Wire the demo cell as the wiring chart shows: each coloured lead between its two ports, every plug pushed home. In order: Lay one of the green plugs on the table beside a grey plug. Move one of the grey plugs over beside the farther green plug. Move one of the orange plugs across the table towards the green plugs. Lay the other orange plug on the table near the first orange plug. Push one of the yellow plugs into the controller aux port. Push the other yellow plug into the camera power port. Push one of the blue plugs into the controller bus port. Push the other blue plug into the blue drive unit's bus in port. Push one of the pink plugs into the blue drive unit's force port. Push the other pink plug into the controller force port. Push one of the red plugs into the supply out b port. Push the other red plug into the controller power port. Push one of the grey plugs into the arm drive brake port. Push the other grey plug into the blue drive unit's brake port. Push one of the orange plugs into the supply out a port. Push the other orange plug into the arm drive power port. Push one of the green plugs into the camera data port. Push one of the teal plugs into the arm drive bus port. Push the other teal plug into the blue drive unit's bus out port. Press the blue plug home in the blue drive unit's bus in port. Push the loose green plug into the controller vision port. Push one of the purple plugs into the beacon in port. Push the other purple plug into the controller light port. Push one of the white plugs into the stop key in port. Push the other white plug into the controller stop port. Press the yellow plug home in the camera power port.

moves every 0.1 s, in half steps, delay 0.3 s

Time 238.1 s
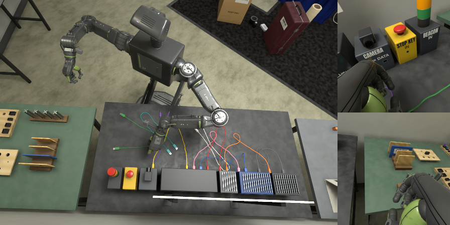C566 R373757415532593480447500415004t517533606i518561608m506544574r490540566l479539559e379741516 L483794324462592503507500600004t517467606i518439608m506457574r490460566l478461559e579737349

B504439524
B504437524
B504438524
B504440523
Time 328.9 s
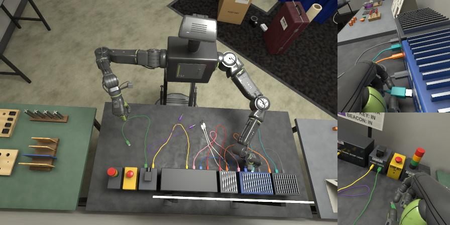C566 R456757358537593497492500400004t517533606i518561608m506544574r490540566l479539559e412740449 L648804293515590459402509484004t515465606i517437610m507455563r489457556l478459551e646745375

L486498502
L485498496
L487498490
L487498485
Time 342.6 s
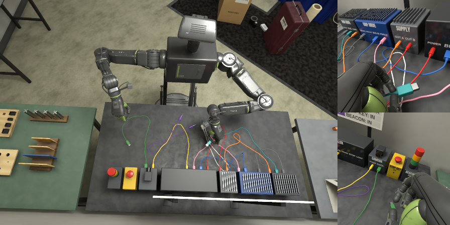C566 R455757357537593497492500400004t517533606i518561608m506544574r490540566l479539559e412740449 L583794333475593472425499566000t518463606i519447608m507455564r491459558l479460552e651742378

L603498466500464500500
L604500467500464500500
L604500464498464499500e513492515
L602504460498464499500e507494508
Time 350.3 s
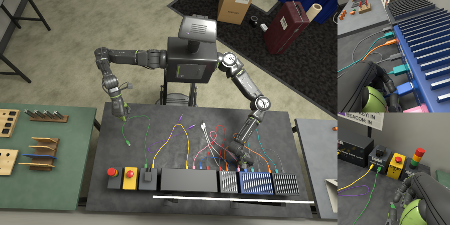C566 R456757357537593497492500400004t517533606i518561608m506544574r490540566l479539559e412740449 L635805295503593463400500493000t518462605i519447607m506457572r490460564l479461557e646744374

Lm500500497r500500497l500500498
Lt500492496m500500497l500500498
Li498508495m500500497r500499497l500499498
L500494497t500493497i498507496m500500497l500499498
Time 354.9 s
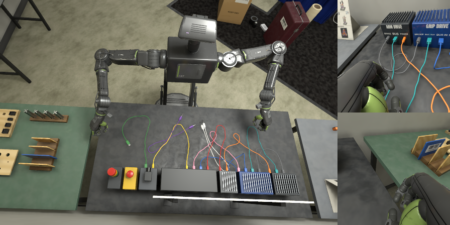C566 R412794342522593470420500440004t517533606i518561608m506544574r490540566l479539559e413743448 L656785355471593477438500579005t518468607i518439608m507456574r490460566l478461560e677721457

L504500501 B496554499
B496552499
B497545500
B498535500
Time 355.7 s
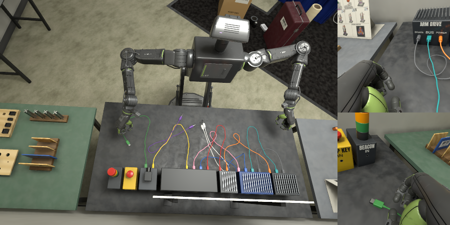C566 R451793345522593470420499441004t517533606i518561608m506544574r490540566l479539559e451743450 L695785357470593477438500579005t518468607i518439608m507456574r490460566l478461560e714721459

hold
hold
hold
hold
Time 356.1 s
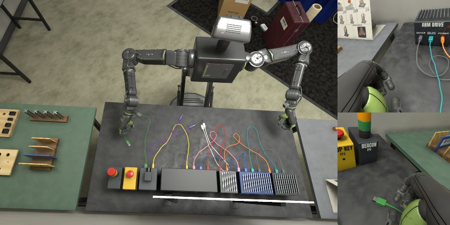C566 R451794345522593470419500441004t517533606i518561608m506544574r490540566l479539559e453743450 L695784357471593477439500579005t518468607i518439608m507456574r490460566l478461560e716721459

hold
hold
R492516491
R486534482
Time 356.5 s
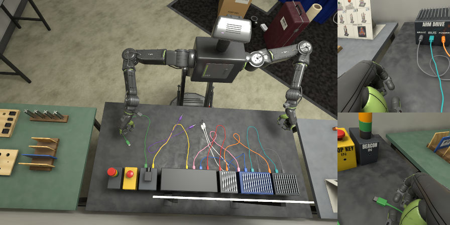C566 R452793345522593470420500441004t517533606i518561608m506544574r490540566l479539559e453743450 L696785357470593477439500579005t518468607i518439608m507456574r490460566l478461560e716721459

R481548475
R478554473
R478556476
R480554480498502499500e497422419
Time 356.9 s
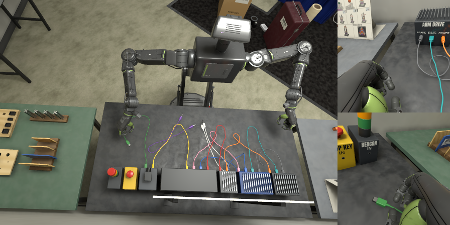C566 R450797343522593470420500440004t517533606i518561608m506544574r490540566l479539559e452741448 L696785357470593477439500579005t518468607i518439608m507456574r490460566l478461560e716721459

R487550487e502440426
R496544495501500498500
R500534500
R502524501
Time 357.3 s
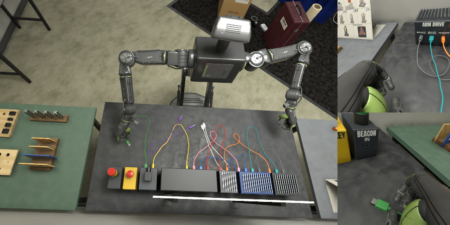C566 R446808338522593470420500441004t517533606i518561608m506544574r490540566l479539559e451727434 L696785357470593477439500579005t518468607i518439608m507456574r490460566l478461560e716721459

R500514503
Rt500499501
R500514503
Rt500498502
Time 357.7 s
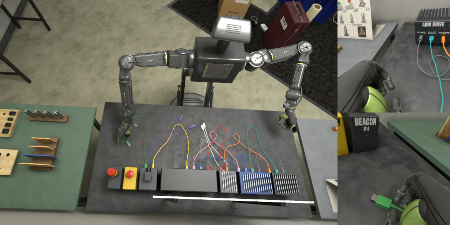C566 R445816337522592469420500441003t518534605i518560607m506544574r490540566l479539559e452724425 L696785357470593477439500579005t518468607i518439608m507456574r490460566l478461560e716721459

Ri499501502
R500512503
R500508503t499497503e502494494
R502504504i499501503e502490494
R502504504t499497503i499502503e500496500
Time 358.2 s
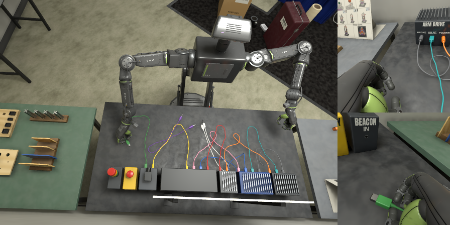C566 R445816337522592469419499441003t518534605i518561607m506544574r490540566l479539559e452724425 L696785357470593477439500579005t518468607i518439608m507456574r490460566l478461560e716721459

hold
Rt499497502
R500506503
hold
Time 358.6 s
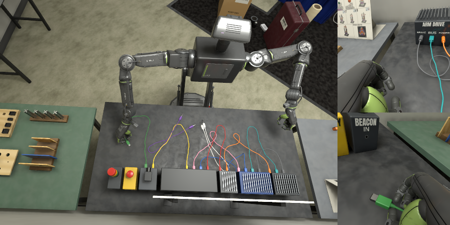C566 R445815337522593469420499441004t518533607i518561608m506544574r490540566l479539559e452723424 L696785357470593477439500579005t518468607i518439608m507456574r490460566l478461560e716721459

R500504503
R500502503i499502501
hold
hold
R502500501i500501500
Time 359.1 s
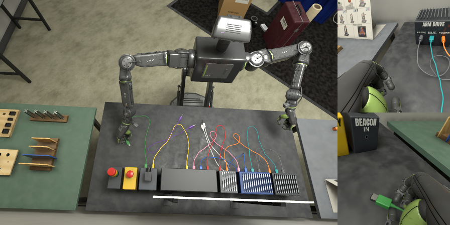C566 R445815337522593469419500441005t517533607i518561609m506544574r490540566l479539559e452723425 L696785357470593477439500579005t518468607i518439608m507456574r490460566l478461560e716721459

R504500501
Rt500498501
R502502501t500498500i500499499
hold
hold
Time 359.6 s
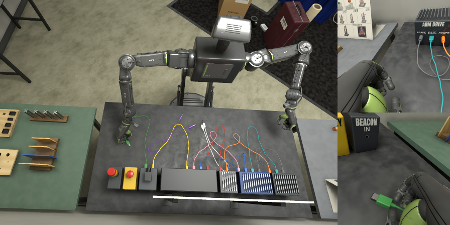C566 R445815337522593470419500441005t517532607i518562609m506544574r490540566l479539559e452723425 L696785357470593477439500579005t518468607i518439608m507456574r490460566l478461560e716721459

Rt500499501
hold
Rt500501499i500498499
Rt500505498i501495498m500500498r500500498l500500498
Rt501508496i502492496m500500497r500500497l501500497
Rt501509496i502492496m500500497
Rt501505498i501495498m500500497r500500497l501501497
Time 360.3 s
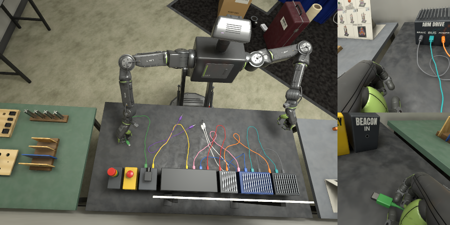C566 R445816337522593470419500441004t518533606i518561607m506544574r490540566l479539559e452723425 L696785357470593477439500579005t518468607i518439608m507456574r490460566l478461560e716721459

R500490500t500501500i500499500m500500497r500500497
R500480500t500500501i500499501m500500497l500500498
R503464500t500501500m500500497r500500497l500500498
R510448497500502500500i500498500m500500497l500500498
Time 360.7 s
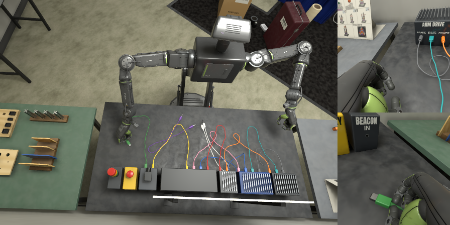C566 R445816337522593470419500441000t518538604i520556605m506544570r490540562l479540556e452723425 L696785357470593477439500579005t518468607i518439608m507456574r490460566l478461560e716721459

R528432494500510500500t500502499i500497499m500500497r500501498l500501498e498494529
R549426490500518500500t500503499m500500497r500501498e501482506
R572436482503522500500i500497499m500501498l500501499e510454465
R591452477503524500500t500504499i500496499m500501498r500501498l500501499e521438428
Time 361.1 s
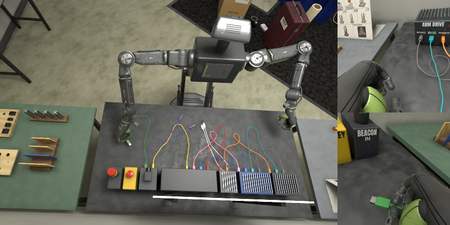C566 R446807337522593469418500442000t518538605i519555607m506544566r490540559l479540553e451722430 L696785357470593477439500579005t518468607i518439608m507456574r490460566l478461560e716721459

R608472472503524500500t501505498i501495498l500501499e535434400
R613484472500524500500t501507497i501494497r499501499e548442386
R612496473501524498500t501508496i502493496r499501499
R611498472501526498500t501509496i502492496r499502499
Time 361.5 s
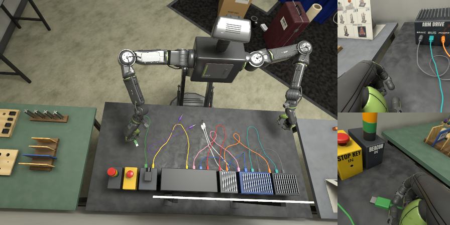C566 R463795332516593466410500457000t518538605i519555607m506545563r490541557l478541552e453714424 L696785357470593477439500579005t518468607i518439608m507456574r490460566l478461560e716721459

R611500472501526498500
R609498474500524500500i500491495
R611498472500524500500t501509496i500490494
R604500474501524498500
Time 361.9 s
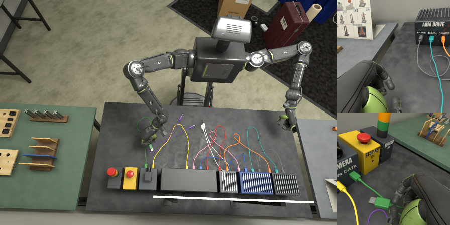C566 R484793327510593464404500473000t518539606i520555608m506545563r490542556l478542551e466704399 L696785357470593477439500579005t518468607i518439608m507456574r490460566l478461560e716721459

R565500485501514498500
R521498496
Rt501507497
Ri501492496
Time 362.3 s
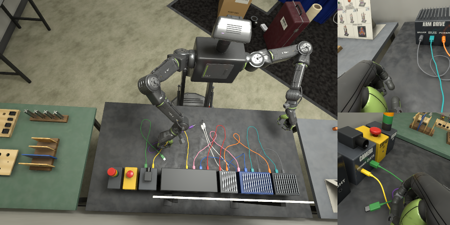C566 R510794320503593463400500492000t518542605i519552607m506545563r490543556l478542551e486703378 L697785357470593477438500579005t518468607i518439608m507456574r490460566l478461560e716721459

hold
Rt501506497i501493496m500501499l500500499
Rt500501500i500498499m500501498r500501498l500501498
Rt500499500i500499499m500500501r500500501l501500500
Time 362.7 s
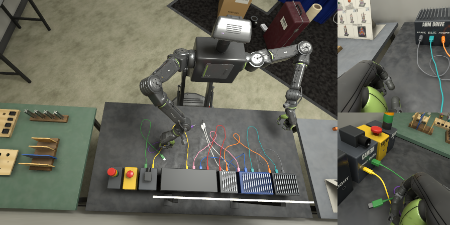C566 R511794320503593463400500493000t518542605i519552607m506545563r490543556l478542551e488703376 L696785357470593477439500579005t518468607i518439608m507456574r490460566l478461560e716721459

Rm500499503r500499502l501499502
R495498504m500499505r500498504l501498504
R491494505501500498500r500499503
R485492506504500498500m500500503r500499502
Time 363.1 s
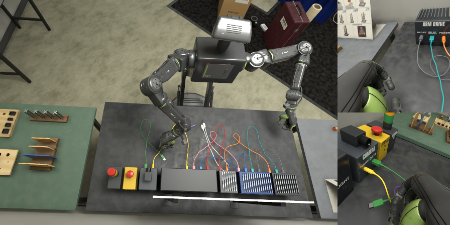C566 R511794319503593463400500492000t517541605i519553608m506545562r490543556l478542550e488703376 L697785357470593477439500579005t518468607i518439608m507456574r490460566l478461560e716721459

R480488510506500499500r500500501e493482512
R473486512506498499500r500500501l500500501e488476519
R471484515508498496500r500500501e483474525
R467482520509498495500e479474530
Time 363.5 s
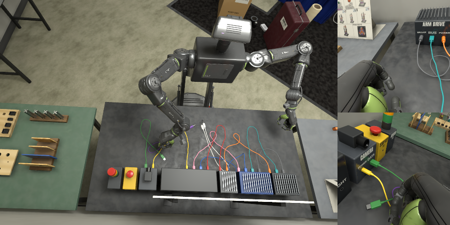C566 R509793320503593465400501493000t517540605i519553607m507544567r490542559l478541554e487703378 L696785357470593477439500579005t518468607i518439608m507456574r490460566l478461560e716721459

R463478522509498495500t500501499e476472534
R460476525508498493500e475470539
R459476526507498491500t500502500e473470545
R457474530509498489500e471472551
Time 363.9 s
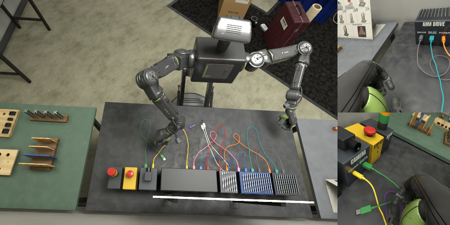C566 R503789324507595470400504491000t517540605i519553607m507544567r490542560l478541555e483697383 L696785357470593477439500579005t518468607i518439608m507456574r490460566l478461560e716722459

R454472530506498489500i500498499e469474557
R453472532504500488500e468478561
R450472532501500488500e467480565
R447472532500500490500e464488569
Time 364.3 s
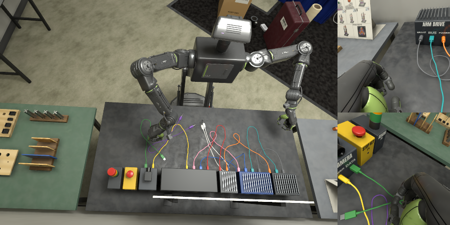C566 R494784330514596476401512490000t517541605i519553608m507544567r490542560l478541555e477691392 L696785357470593477439500579005t518468607i518439608m507456574r490460566l478461560e716721459

R446476534497500490500e465496571
R444480533496502489500e466502573
R446484534495502491500e466510573
R450490535495500491500e468520571
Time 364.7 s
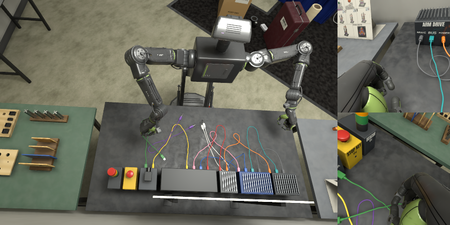C566 R483778337522595477403520490000t517541606i519553608m507544567r490542560l478541555e470687407 L696785357470593477439500579005t518468607i518439608m507456574r490460566l478461560e716721459

R460498532495498491500
R469506529494498488500
R483512525493496487500e471544556
R497518520494492485500e474552550
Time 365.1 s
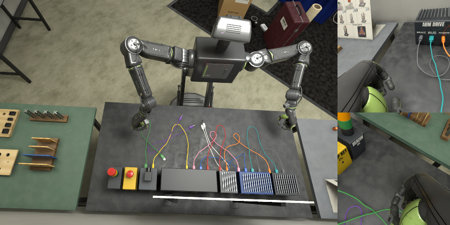C566 R472775344530592473404528490000t517541606i519553608m507544567r490542560l478541555e462689423 L696785357470593477439500579005t518468607i518439608m507456574r490460566l478461560e716721459

R509522515494488485500e476556544
R517526508493486487500e480560532
R520526500493486489500e482564524
R524528496493486492500e485566513
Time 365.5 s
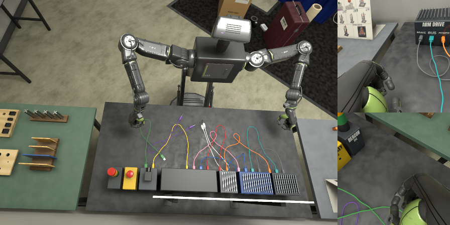C566 R470779349541586470409537484000t517541606i519553608m507544567r490542560l478541555e456699436 L696785357470593477439500579005t518468607i518439608m507456574r490460566l478461560e716721459

R526528490494486495500e489562501
R528530484494486498500e492560491
R529530479495486504500e492560484
R531526473495486506500e498554476
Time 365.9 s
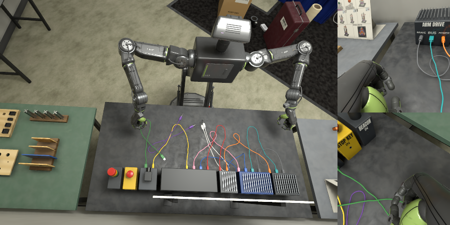C566 R475785349550581471414543472000t517541606i519553608m507544567r490542560l478541555e452712441 L696785357470593477439500579005t518468607i518439608m507456574r490460566l478461560e716721459

R533520470495484509500
R535518469494484511500
R534510466493484512500e503542464
R535506464495484514500e505526458
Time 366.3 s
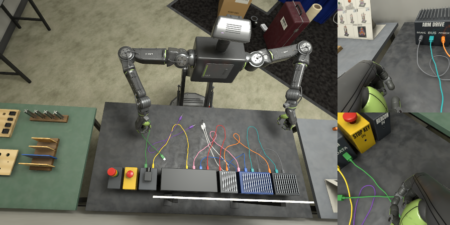C566 R482791345552582474417540461000t517541606i519553608m507544567r490542560l478541555e450725438 L696785357470593477439500579005t518468607i518439608m507456574r490460566l478461560e716721459

R537500463493484515500e504512455
R535498464493484515500e507508455
R534494466493484515500e508506458
R532490469493484515500e510502457
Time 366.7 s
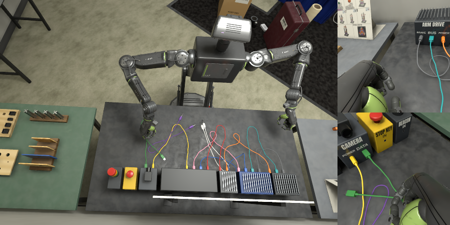C566 R489793337547585476420530449000t517541606i519553608m507544567r490542560l478541555e451734430 L696785357470593477439500579005t518468607i518439608m507456574r490460566l478461560e716721458

R529488469492486517500e509502462
R526486472491488515500e510498465
R524486476492488514500e509494469
R519484479495490514500e508496473
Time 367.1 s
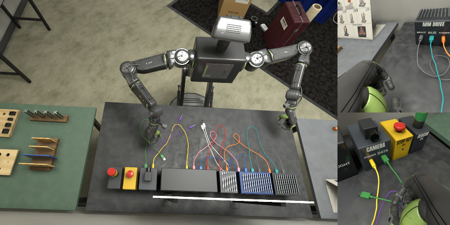C566 R496792330539589477424518438000t517541606i519553608m507544567r490542560l478541555e453735420 L696785357470593477439500579005t518468607i518439608m507456574r490460566l478461560e716721459

R515486481495492514500e507496478
R512488484494492511500e506496482
R510488487495494506500e504490485
R506492492496496505500
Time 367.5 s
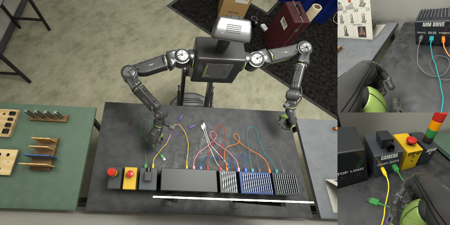C566 R501790324532592476428507431000t517541606i519553608m507544567r490542560l478541555e455734413 L696785357470593477439500579005t518468607i518439608m507456574r490460566l478461560e716721459

R504492495498498503500
R501494498499498502500
hold
hold
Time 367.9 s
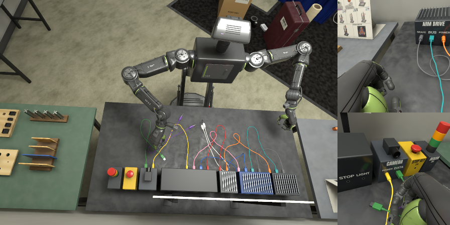C566 R503788322528593474431501428000t517541606i519553608m507544567r490542560l478541555e456733410 L696785357470593477438500579005t518468607i518439608m507456574r490460566l478461560e716722459

R500500500
hold
R498508499t501500499i501499499m500500501
R494528495t501497500i500502500m500500502r500500502l501500501
R491552493t500493501i499507500l501498503
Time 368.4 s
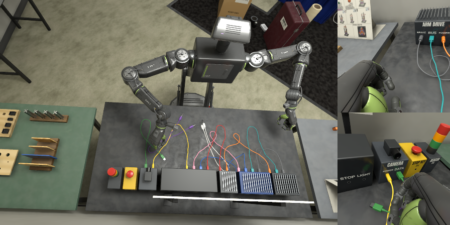C566 R503788321528593474431500428000t517541606i519553608m507544567r490542560l478541555e457733409 L696785357470593477439500579005t518468607i518439608m507456574r490460566l478461560e716722459

R487570487t500493501i499508500m500500506l501499504
R487576487500502503500i499506500m500499504r500500502l500499503
R489568491t500497500m500499504r500500502
R494550495r500500502l500500501
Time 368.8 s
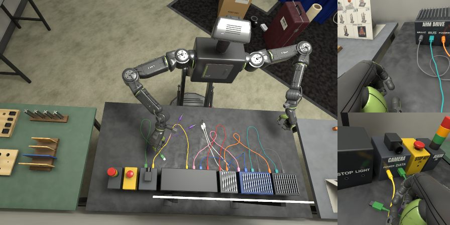C566 R501796320528593474431500428000t518537606i519557608m507544569r490542562l479539557e457735408 L696785357470593477439500579005t518468607i518439608m507456574r490460566l478461560e716722459

R497524498498500499500
R499504502r500499501
Rr500499501
hold
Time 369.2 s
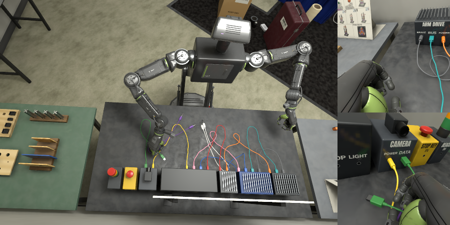C566 R500809318526593474431500428004t517533606i518561608m507543574r490541564l478539559e459740406 L696785357470593477439500579005t518468607i518439608m507456574r490460566l478461560e716722459

Rr500499501
R500500500
R506504489500504500500e509496482
R513512480501510498500e518508471
R512518481500510500500e517514475
